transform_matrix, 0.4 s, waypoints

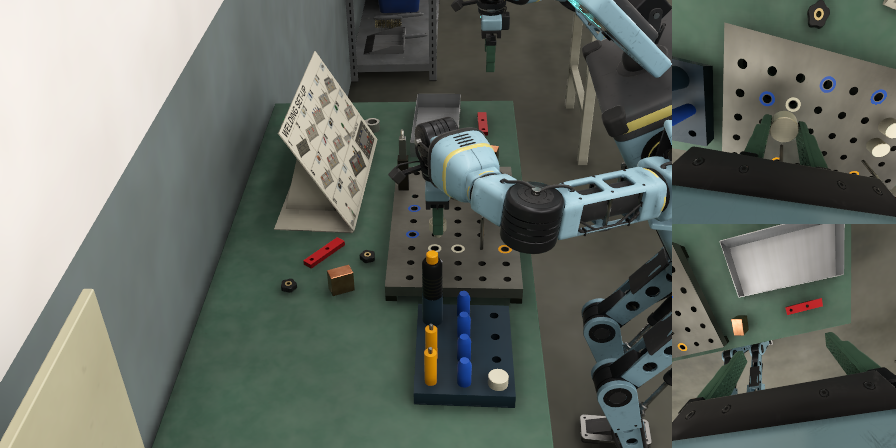R 389 -404 235, 0 0 -100, -1 -100 0, 110. L 512 153 120, 0 0 -100, 0 -100 0, 35. Base. Camera 493 1579 1165, 13 -80 -59, -99 -11 -7
right matrix: 1.000 -0.007 -0.002 0.389 -0.007 -1.000 0.005 -0.404 -0.002 -0.005 -1.000 0.235; gripper: 0.110
left matrix: 1.000 -0.005 -0.005 0.512 -0.005 -1.000 -0.001 0.153 -0.005 0.001 -1.000 0.120; gripper: 0.035
base: 0.000 0.000 0.000

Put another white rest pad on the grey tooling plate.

right matrix: 1.000 -0.007 0.000 0.389 -0.007 -1.000 0.005 -0.403 0.000 -0.005 -1.000 0.236
left matrix: 1.000 -0.006 0.003 0.519 -0.006 -1.000 -0.007 0.135 0.003 0.007 -1.000 0.082; gripper: 0.025
